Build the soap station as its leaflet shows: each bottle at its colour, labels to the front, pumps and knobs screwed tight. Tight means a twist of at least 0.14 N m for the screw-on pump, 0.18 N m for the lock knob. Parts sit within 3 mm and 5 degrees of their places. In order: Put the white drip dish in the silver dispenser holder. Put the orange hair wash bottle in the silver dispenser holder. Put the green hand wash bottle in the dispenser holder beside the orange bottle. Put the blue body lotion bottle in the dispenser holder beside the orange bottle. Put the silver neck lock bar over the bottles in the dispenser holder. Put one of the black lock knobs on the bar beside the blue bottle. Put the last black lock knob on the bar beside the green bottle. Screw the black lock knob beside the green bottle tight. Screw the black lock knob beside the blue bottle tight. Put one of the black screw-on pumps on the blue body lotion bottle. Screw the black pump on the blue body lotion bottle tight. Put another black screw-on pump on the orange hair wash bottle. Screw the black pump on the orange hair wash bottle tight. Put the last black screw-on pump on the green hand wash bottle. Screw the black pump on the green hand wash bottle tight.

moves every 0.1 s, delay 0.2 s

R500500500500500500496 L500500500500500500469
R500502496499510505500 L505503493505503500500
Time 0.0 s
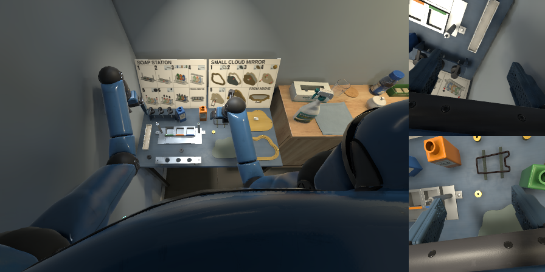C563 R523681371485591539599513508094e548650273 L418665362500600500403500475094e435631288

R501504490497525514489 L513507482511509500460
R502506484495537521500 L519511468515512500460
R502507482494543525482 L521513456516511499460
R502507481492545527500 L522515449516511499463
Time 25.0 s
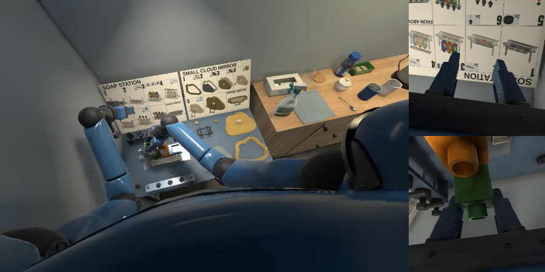C563 R428694333438577484525500403044e522642287 L409658366503572569400500505048e436647258

R500505500
R500505500
R500506500
R501508500
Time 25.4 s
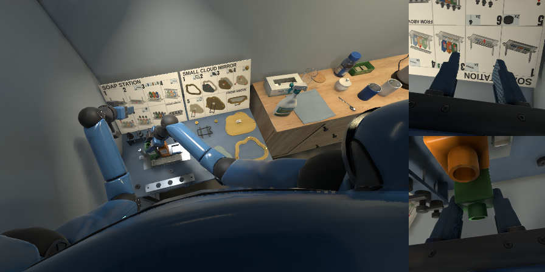C563 R428695333438577484525500403044e522641288 L409658366503572569400500505048e436647258

R501508499
R501508500
R501508500
R500505500
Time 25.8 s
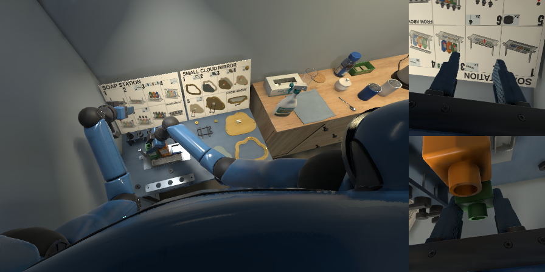C563 R428699333437576484525500403044e522641288 L409658366503572569400500505048e436647258

R500503500
hold
hold
R501500500501500500514
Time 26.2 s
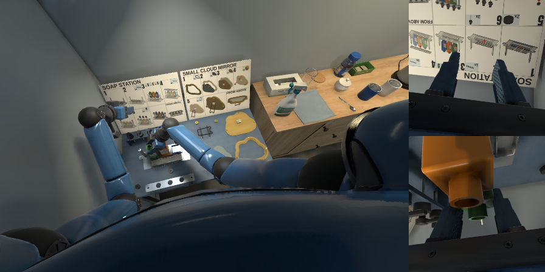C563 R428701333438577484525500403044e521641288 L409658366503572569400500505048e436647258

R501501500501500500507
hold
R500500500
hold
hold
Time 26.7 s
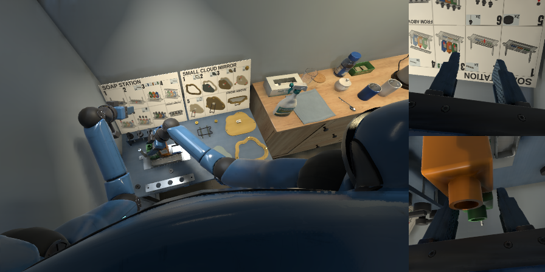C563 R428701333438577485525501403058e522641288 L409658366503572569400500505048e436647258

hold
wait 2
R500497500 L500497500
R500491500e499490501 L500491500e500491500
R501483500e499481501 L500483500e500482499
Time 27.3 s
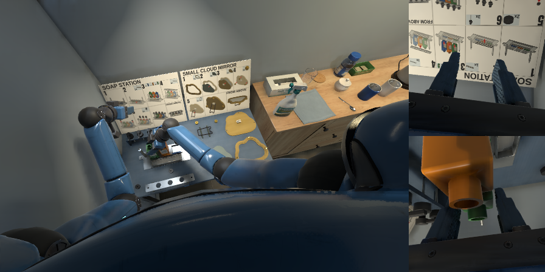C563 R428701333438577485525501403051e522641288 L409658366503572569400500505048e436647258

R500478500e499477501 L500478500e500478500
R501478499e499479501 L501478499e500479500
R500481499e499479501 L501480499e501480499
R500488500e499486501 L500488500e501487499
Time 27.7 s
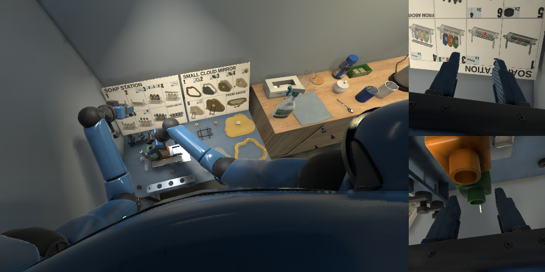C563 R428701333438577485525501403051e522641288 L409657366503572569400500505048e436647258

R500496500
hold
hold
hold
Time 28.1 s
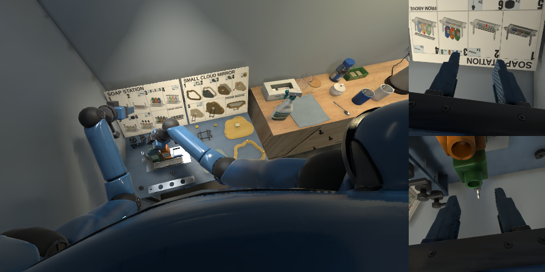C563 R428702333438577485525501403051e522641288 L409658366503572569400500505048e436647258

hold
R504497505500512497505
R510495513500525494510
R519496524501534495500
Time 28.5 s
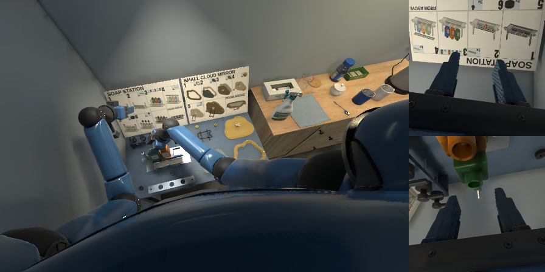C563 R428701333438577485525501403051e522641288 L409658366503572569400500505048e436647258

R526498533502539498515
R530499536502542501500
R531499536502542504500
R524499528504537506500
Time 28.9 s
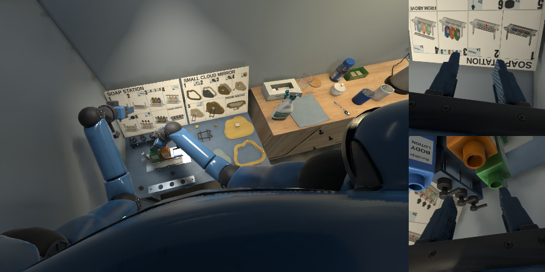C563 R436700343443581515477501403066e528645281 L409658366504572569400500505048e436647258

R514500518505530507500
R505500508503518505500
hold
hold
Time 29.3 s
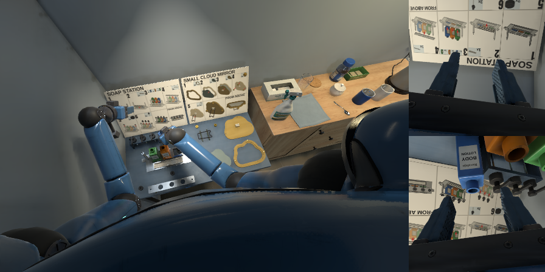C563 R445700355454575547429501430066e533648275 L409658366503572569400500505048e436647258

hold
R495512507500500500495
R488525514500500500490
R486527516
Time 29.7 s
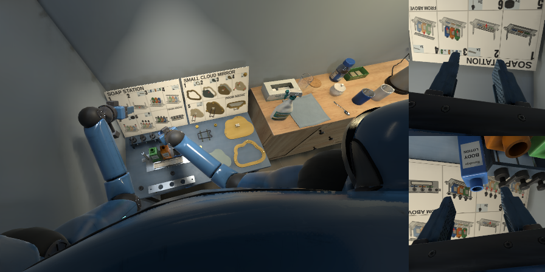C563 R446700356455574550425500434066e533648275 L409658366503572569400500505048e436647258

R487524514
R490519511
R494512507
R498505503 L501499499
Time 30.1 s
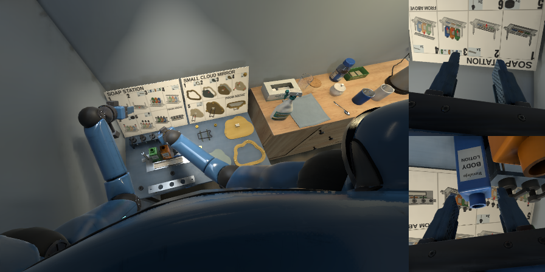C563 R441710361455574550425500434056e525644283 L409658366503572569400500504048e436647258

hold
hold
R501500500500500500477
R500500500
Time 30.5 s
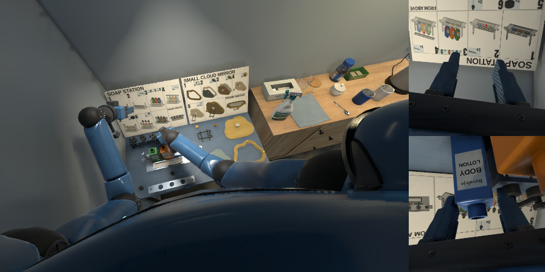C563 R439714364455574550425500434056e521642286 L409658366503572569400500505048e436647258

hold
hold
hold
hold
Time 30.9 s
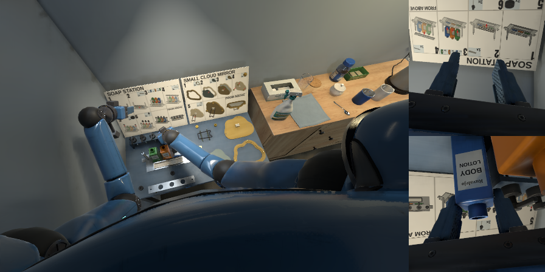C563 R439714364455574550425500434044e522642286 L409658366503572569400500505048e436647258

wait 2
R504493499500505499500
R511484497500511498500
R525478488502514496500
R537476478503516496500
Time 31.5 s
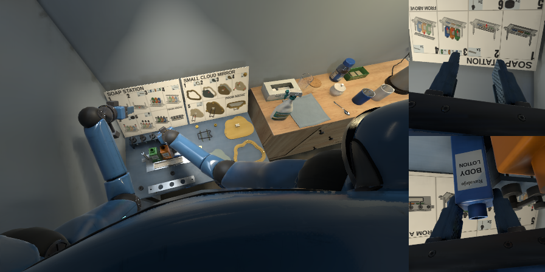C563 R439713364457574552423500436044e522642285 L409658366503572569400500505048e436647258

R538482468502518499500
R532492463501518502500
R522501467500516503500
R513507475499514504500
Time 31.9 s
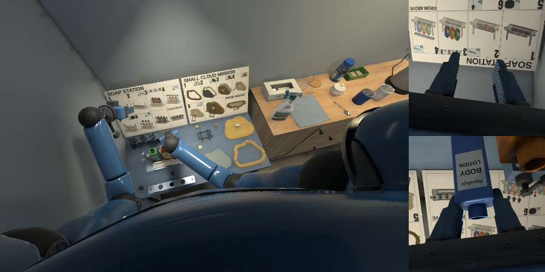C563 R453704355474575561410505456044e533648273 L409658366504572569400501505048e436647258

R505506486500509503500
hold
hold
hold
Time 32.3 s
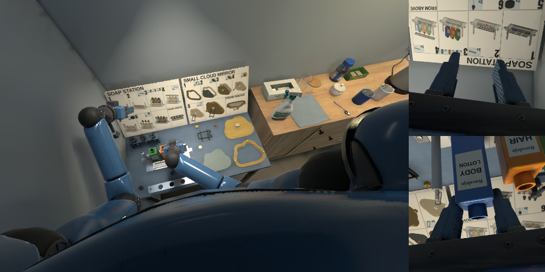C563 R460706344483574565403500474044e539650267 L409658366503572569400500505048e436647258

R501502499
R500505499500500499500
R499506499
R499506500
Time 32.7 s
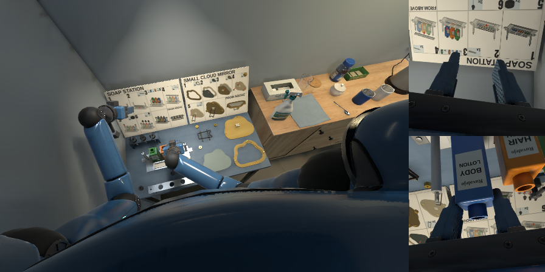C563 R460706344483573566403500475044e539650267 L409658366503572569400500505048e436647258

R500508500
R500509500
R501509500
R500507500
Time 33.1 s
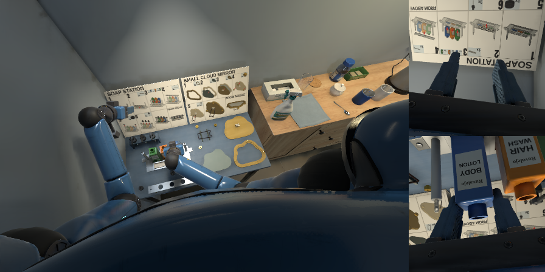C563 R460709344484574566403501475044e538649268 L409658366503572569400500505048e436647258

R500505500
R500503500
hold
hold
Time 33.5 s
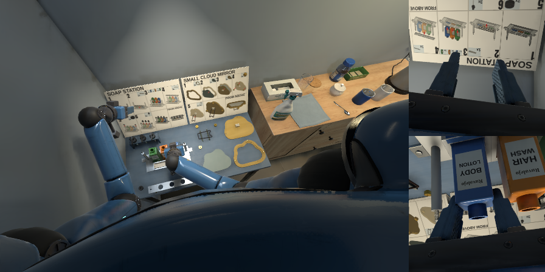C563 R459713344484574566403501475044e537649268 L409658366503572569400500505048e436647258

R501501500500500500515
R501501500500500500507
hold
hold
hold
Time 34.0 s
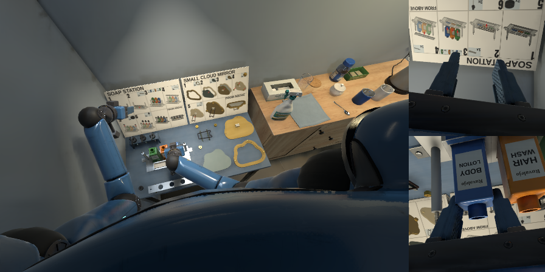C563 R460713344484574566403501475050e537649268 L409658366503572569400500505048e436647258

hold
R500492498
R501480495
R501473493496505506503
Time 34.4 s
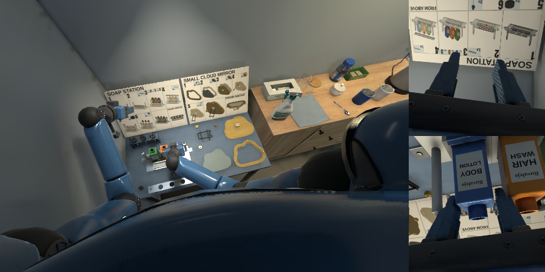C563 R460713344484574566403501475051e537649268 L409658366503572569400500505048e436647258

R500475492488513517500
R500485488483518525507
R501498481481521530500
R502506473478521531500
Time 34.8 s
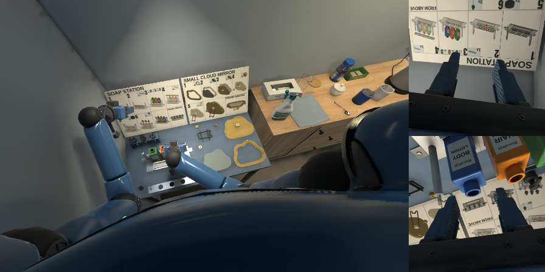C563 R460703341480577561402487485054e541650266 L409658366503572569400500505048e436647258

R504510466476519529500
R506513461474518525504
R506516458472517522500
R506519457469517518500
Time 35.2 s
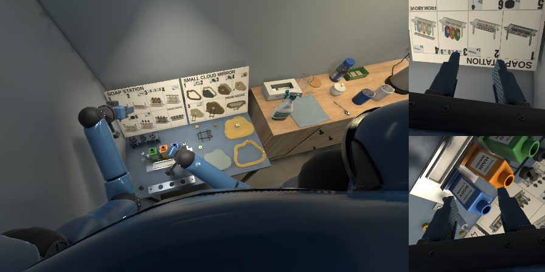C563 R461706327458581540422445531062e551651261 L409658366503572569400500505048e436647258

R506521457467517513500
R505523459466516510500
R504523462465516507500
R503520469466516505500
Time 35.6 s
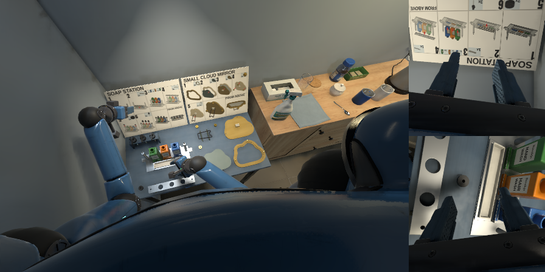C563 R464714308445583513450455574062e559650255 L409658366503572569400500505048e436647258

R502514478468515504500
R500508487476511503500
R500503494489505502500
hold
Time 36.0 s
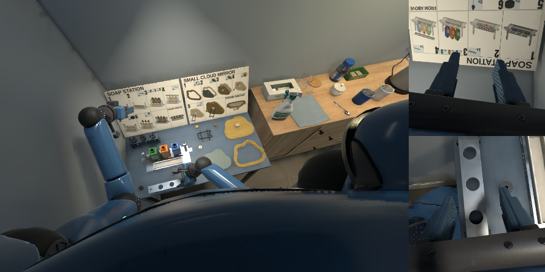C563 R465722296439578487473495596062e559650254 L409658366503572569400500505048e436647258

hold
hold
R495514499500500499492
R490528497500500499490
R491527497
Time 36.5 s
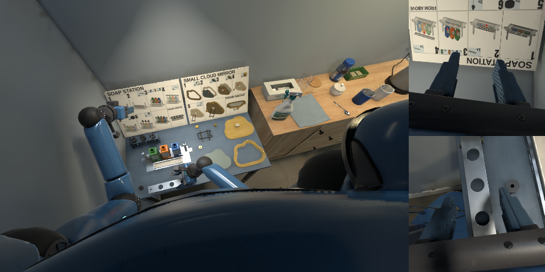C563 R465722295438577484475500597062e558650255 L409658366503572569400500505048e436647258

R494518498
R497509499
hold
R501499500
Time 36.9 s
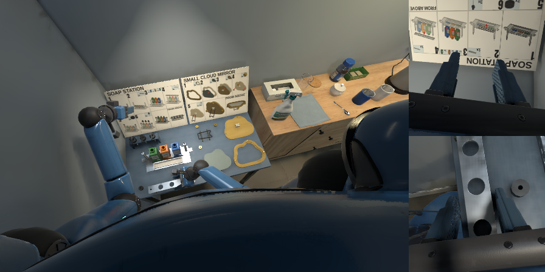C563 R462733294438577484475500597052e553651259 L409658366503572569400500505048e437647258

R501499500500500500477
hold
hold
hold
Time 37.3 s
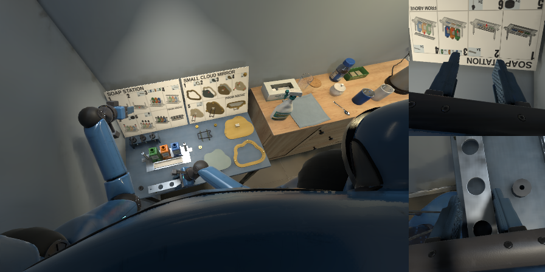C563 R461733294438577484475500597040e552651259 L409658366503572569400500505048e436647258

hold
hold
R500492501501500501500
R499482504502500501500
R498474513506501503500
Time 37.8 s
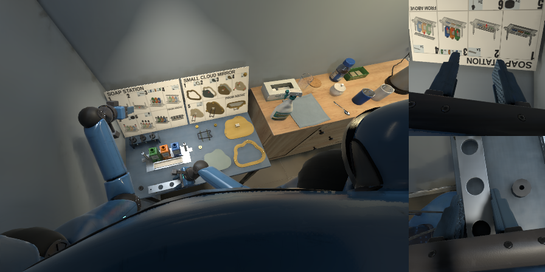C563 R461733294438577484475500597040e553651259 L409658366503572569400500505048e436647258

R496467524510501505500
R494460533511500504500
R492456540509500502500
R489460547507500501500
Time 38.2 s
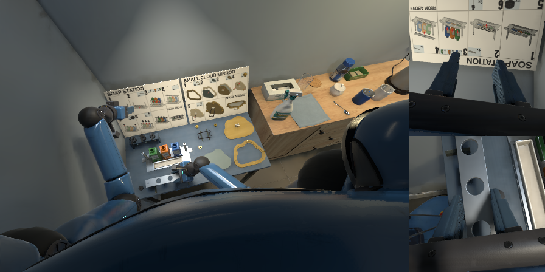C563 R460720302434575493476488596040e556650257 L409658366503572569400500505048e436647258

R486468551505500500500
R484476553503499500500
R485485551502499500500
R488494539502500500500
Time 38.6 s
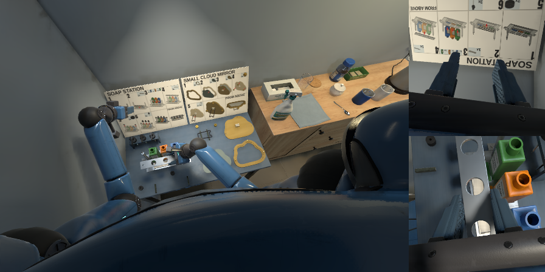C563 R456705320433575500476479595040e549651263 L409658366503572569400500505048e436647258

R493501524503500500500
R497502510
hold
R500499499
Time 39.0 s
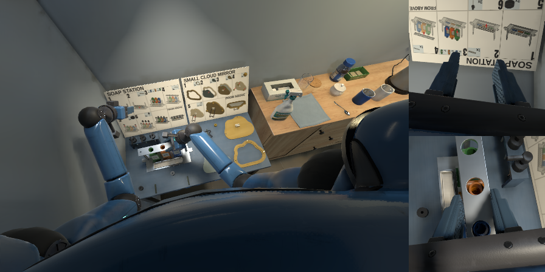C563 R450702338434575501475476594040e540649274 L409658366503573569400500505048e437647257

hold
hold
R500502500
R500504499
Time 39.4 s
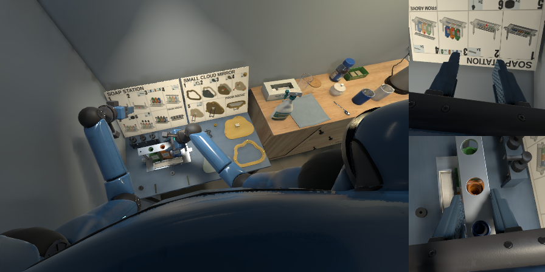C563 R450702338434575502475476594040e539649275 L409658366503572569400500505048e436647258

R500505499500501500500
R500504499
R500503500
R500502501
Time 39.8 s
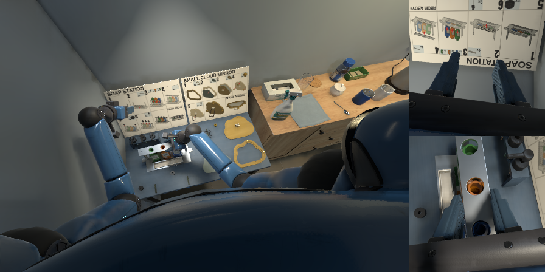C563 R450704338434575502476476594040e539649275 L409658366503572569400500505048e436647258

R500501502496500500500
R500501501491500498500
R500503501486500497500
R500504500484500496500
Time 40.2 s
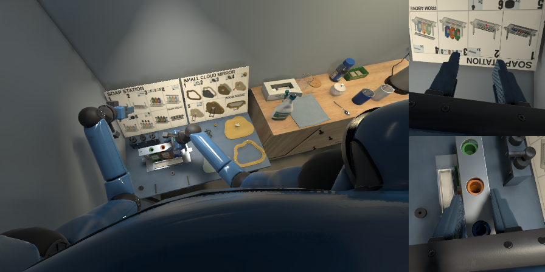C563 R450705339434575499476480595040e538648277 L409658366503572569400500505048e436647258

R500506500487500496500
R500508500
R500511500
R501513499
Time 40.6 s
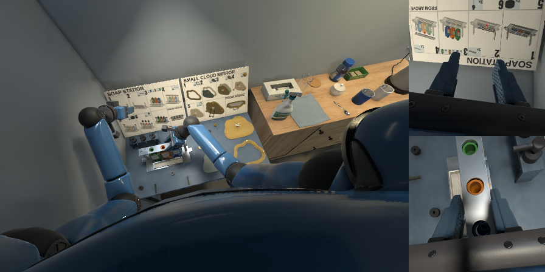C563 R450705339437576484475500597040e533646285 L409658366503572569400500505048e436647258

R501513499
hold
hold
R500506499
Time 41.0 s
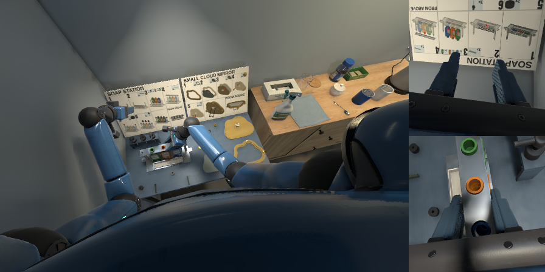C563 R450708339437576484475500597039e533645286 L409658366503572569400500505048e436647258

hold
R500504499502500500500
R500498499508500501500
R501491498514500503500
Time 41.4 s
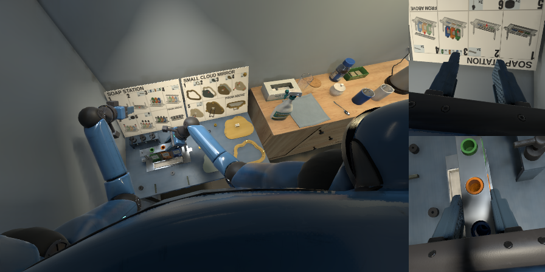C563 R450708339437576485475499597040e532645286 L409657366503572569400500505048e436647258

R501485498516499504500
R501486498513499503500
R500492498507500502500
hold
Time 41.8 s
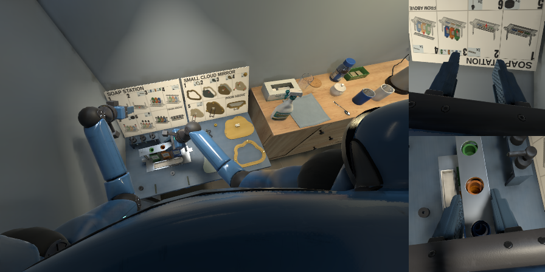C563 R450704338434575499475480595040e538648277 L409658366504572569400501505048e437647258

hold
R500500501
hold
hold
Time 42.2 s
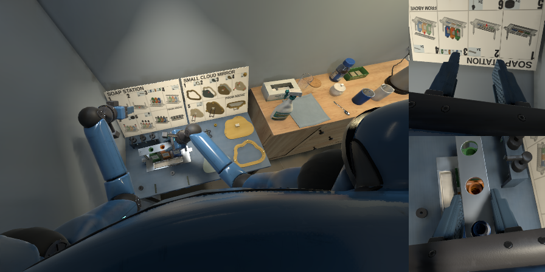C563 R450703338433575502476476594040e539649275 L409658366503572569400500505048e436647258

R500501500
R500503500
R500504501
R500505501
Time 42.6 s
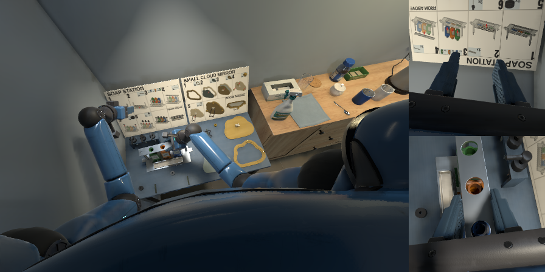C563 R450703338433575502476476594040e539649275 L409658366503572569400500505048e436647258

R500505501
R500504501
R500503501
R500502501
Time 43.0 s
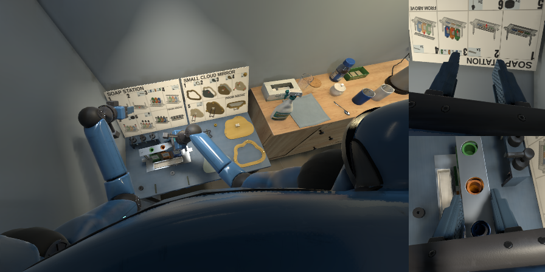C563 R450705338433575502475476594040e539648276 L409658366503572569400500505048e436647258

R500501501495501499500
R500502501489501497500
R500503501485501496500
R500503500484501496500
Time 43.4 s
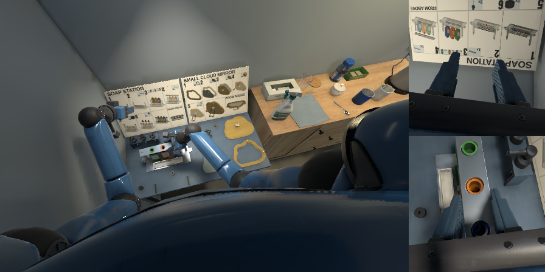C563 R450706339434575498475481595040e537648278 L409658366503572569400500505048e436647258

R500503500490500498500
R500504500
R501506499
R501508499
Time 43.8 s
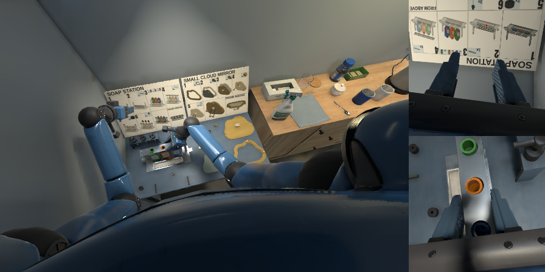C563 R450708339438576484475500597040e533645285 L409658366503572569400500505048e437647257

R501509499
hold
hold
hold
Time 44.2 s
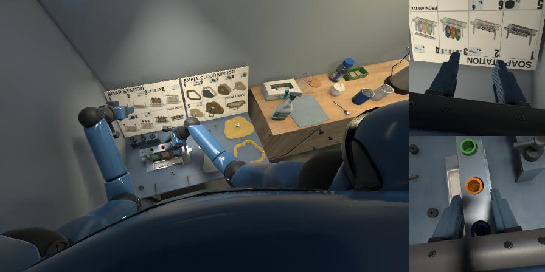C563 R449708340437576484475499597040e532645287 L409657366503572569400500505048e436647259

R501508499
R501503499
R501499499500500500500
R501498499
